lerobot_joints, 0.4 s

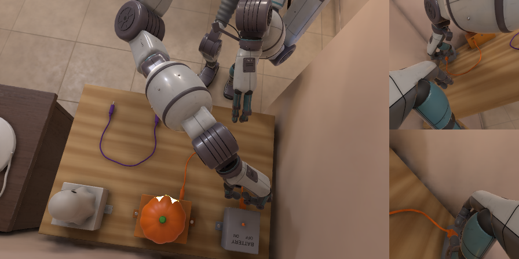R joints 91 8 -59 77 67 -57 -54, 827 244 52, 43 17 -89, -17 98 11, 11, tips 24 36 133, 26 81 135, 9 54 95. L joints 37 -1 -28 141 -38 -111 30, 543 101 62, 14 8 -99, -87 -46 -16, 119, tips 21 14 152, 30 -130 154, 6 -130 154. Torso joints 366. Base. Camera 935 65 793, -31 -5 -95, -41 91 9
{"right_j1.pos": 90.6, "right_j2.pos": 7.9, "right_j3.pos": -59.2, "right_j4.pos": 77.4, "right_j5.pos": 67.1, "right_j6.pos": -56.6, "right_j7.pos": -54.5, "right_grip.pos": 9, "right_thumb_x.pos": 24.2, "right_thumb_y.pos": 36.1, "right_thumb_z.pos": 133.2, "right_index_x.pos": 26.0, "right_index_y.pos": 81.0, "right_index_z.pos": 135.4, "right_middle_x.pos": 8.7, "right_middle_y.pos": 53.8, "right_middle_z.pos": 95.5, "left_j1.pos": 37.4, "left_j2.pos": -0.9, "left_j3.pos": -28.0, "left_j4.pos": 141.0, "left_j5.pos": -38.5, "left_j6.pos": -111.2, "left_j7.pos": 30.4, "left_grip.pos": 100, "left_thumb_x.pos": 21.4, "left_thumb_y.pos": 13.6, "left_thumb_z.pos": 151.9, "left_index_x.pos": 29.9, "left_index_y.pos": -129.6, "left_index_z.pos": 153.6, "left_middle_x.pos": 5.8, "left_middle_y.pos": -130.1, "left_middle_z.pos": 154.5, "t1.pos": 366.2, "forward.pos": 0.0, "left.pos": 0.0, "turn_left.pos": 0.0}

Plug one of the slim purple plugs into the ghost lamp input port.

{"right_j1.pos": 87.9, "right_j2.pos": 14.5, "right_j3.pos": -57.9, "right_j4.pos": 93.2, "right_j5.pos": 46.7, "right_j6.pos": -63.3, "right_j7.pos": -20.3, "right_grip.pos": 9, "right_thumb_x.pos": 24.5, "right_thumb_y.pos": 35.7, "right_thumb_z.pos": 133.3, "right_index_x.pos": 26.0, "right_index_y.pos": 80.9, "right_index_z.pos": 135.5, "right_middle_x.pos": 8.7, "right_middle_y.pos": 54.2, "right_middle_z.pos": 93.5, "left_j1.pos": 37.4, "left_j2.pos": -0.9, "left_j3.pos": -28.0, "left_j4.pos": 141.0, "left_j5.pos": -38.4, "left_j6.pos": -111.2, "left_j7.pos": 30.4, "left_grip.pos": 100, "left_thumb_x.pos": 21.4, "left_thumb_y.pos": 13.5, "left_thumb_z.pos": 151.9, "left_index_x.pos": 29.9, "left_index_y.pos": -129.6, "left_index_z.pos": 153.6, "left_middle_x.pos": 5.8, "left_middle_y.pos": -130.1, "left_middle_z.pos": 154.5, "t1.pos": 366.2, "forward.pos": 0.1, "left.pos": 0.0, "turn_left.pos": 0.0}
